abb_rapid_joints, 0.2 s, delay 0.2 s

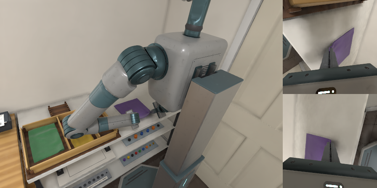R joints 31 37 -110 121 -18 -96 18, 350 -197 18, 63 -14 -76, -77 1 -64, 3. L joints 27 31 -102 115 -23 -65 12, 362 6 17, 59 -38 -71, 77 -1 64, 3. Torso joints 928. Base. Camera -319 550 855, 62 -56 -56, -60 -79 12
T_ROB_R: MoveAbsJ [31.0,37.4,-110.3,121.0,-18.1,-96.1,18.3], vmax, fine, tool0;
T_ROB_R: g_MoveTo 2.9;
T_ROB_L: MoveAbsJ [26.8,30.7,-101.6,115.1,-23.2,-65.3,12.2], vmax, fine, tool0;
T_ROB_L: g_MoveTo 2.9;
Set_torso [928.3];
Set_base [0.0,0.0,0.0];

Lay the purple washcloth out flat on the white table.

T_ROB_R: MoveAbsJ [30.6,37.0,-111.2,120.1,-19.4,-96.2,19.3], vmax, fine, tool0;
T_ROB_R: g_MoveTo 0.4;
T_ROB_L: MoveAbsJ [26.5,30.6,-102.6,114.3,-25.1,-65.5,13.4], vmax, fine, tool0;
T_ROB_L: g_MoveTo 0.0;
